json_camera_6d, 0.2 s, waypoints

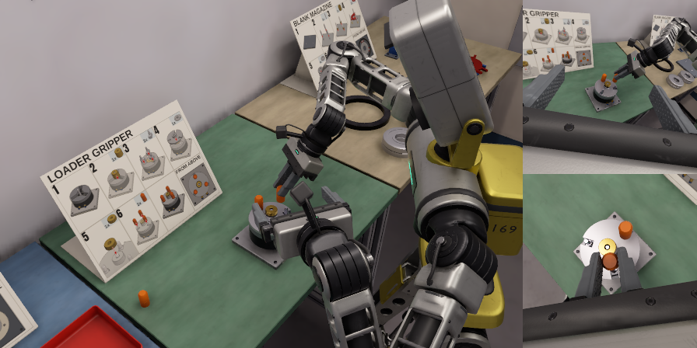R 48 34 1230, -52 76 40, -33 -61 72, 21. L 51 47 823, -24 -36 90, 96 -22 17, 110. Base. Camera 990, -1 -76 -64
{"right": {"position": [0.048, 0.034, 1.230], "rotation": [-0.791, -0.239, -0.563, -0.329, -0.610, 0.721], "gripper": 0.021}, "left": {"position": [0.051, 0.047, 0.823], "rotation": [-0.139, -0.905, -0.402, 0.960, -0.223, 0.169], "gripper": 0.110}, "base": [0.000, 0.000, 0.000]}

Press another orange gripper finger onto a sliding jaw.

{"right": {"position": [0.045, 0.062, 1.205], "rotation": [-0.789, -0.237, -0.567, -0.335, -0.607, 0.720], "gripper": 0.000}, "left": {"position": [0.051, 0.047, 0.822], "rotation": [-0.139, -0.904, -0.404, 0.960, -0.223, 0.169], "gripper": 0.110}, "base": [0.000, 0.000, 0.000]}
